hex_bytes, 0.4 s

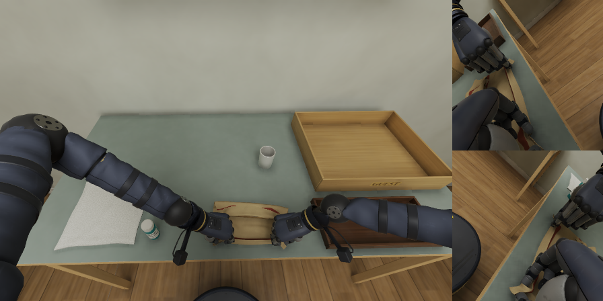R 177 662 189, -1 100 0, -99 -1 -11, 0, tips 16 34 121, 17 56 122, 6 43 71, -10 41 63, -21 39 57. L -16 660 192, 2 100 0, -100 2 1, 7, tips 15 -31 123, 16 -63 124, 6 -43 71, -10 -40 63, -21 -39 56. Base. Head 0 49. Camera 674, 0 75 66, 100 0 0

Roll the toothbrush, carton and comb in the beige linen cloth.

8037F9802800800800FA77F47A78217F083B81B8018017C58027FD7BE7FE8017DD800800800800800800E657FD82880E7F47D88128027F37D68027F67E67FA7F27F0800800800800800
